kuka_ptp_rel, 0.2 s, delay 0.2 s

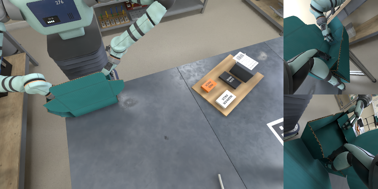R joints 48 40 -46 111 83 -87 -9, 456 -79 800, 26 -18 -95, -2 98 -19, 0, tips 13 32 104, 18 42 105, 5 42 104. L joints 85 72 -113 136 165 35 -98, 371 124 810, 9 -18 -98, -63 75 -20, 81, tips 12 9 104, 18 -86 105, 4 -88 106. Torso joints 204. Base. Camera 868 176 1483, -46 14 -88, 31 95 -2

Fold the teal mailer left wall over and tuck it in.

L: PTP_REL {A1 3.42, A2 -1.43, A3 -3.27, A4 -0.63, A5 -0.86, A6 0.70, A7 3.53}
L: GRIP(80.1)
